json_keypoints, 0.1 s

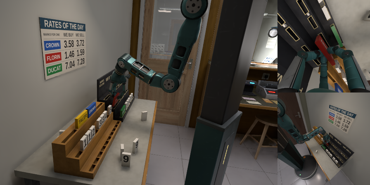R 455 106 139, 10 8 -99, -90 43 -6, 6, tips 0 -7 148, 17 10 152, -6 4 148. Base. Camera -324 753 503, 64 -70 -31, -72 -69 7
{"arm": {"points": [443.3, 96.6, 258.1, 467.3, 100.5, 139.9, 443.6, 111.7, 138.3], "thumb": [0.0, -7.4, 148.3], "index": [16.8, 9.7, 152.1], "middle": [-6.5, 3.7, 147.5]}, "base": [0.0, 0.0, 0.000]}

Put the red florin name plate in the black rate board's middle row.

{"arm": {"points": [447.9, 97.1, 255.4, 465.0, 101.8, 136.3, 447.1, 110.5, 135.7], "thumb": [0.0, 0.3, 144.0], "index": [-6.2, -3.9, 138.4], "middle": [5.3, -2.8, 140.4]}}
